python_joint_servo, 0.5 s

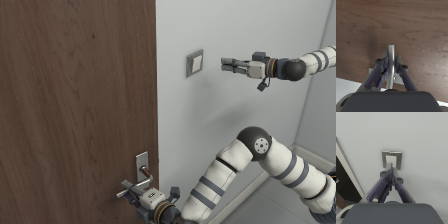R joints 155 8 84 90 -123 -69 84, 526 73 1225, 96 21 -18, 21 -98 0, 0. L joints 153 21 -64 95 122 -84 -32, 479 570 1020, 98 -3 -19, 19 6 98, 15. Torso joints 399. Camera -100 990 1786, 58 -58 -57, -71 -70 0
right.servo_j([2.698, 0.146, 1.465, 1.576, -2.143, -1.197, 1.472])
right.gripper.move(0.000)
left.servo_j([2.669, 0.366, -1.120, 1.656, 2.134, -1.468, -0.555])
left.gripper.move(0.015)
torso.move(0.399)

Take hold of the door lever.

right.servo_j([2.701, 0.146, 1.466, 1.571, -2.141, -1.197, 1.467])
left.servo_j([2.650, 0.390, -1.060, 1.623, 2.109, -1.429, -0.333])
left.gripper.move(0.000)
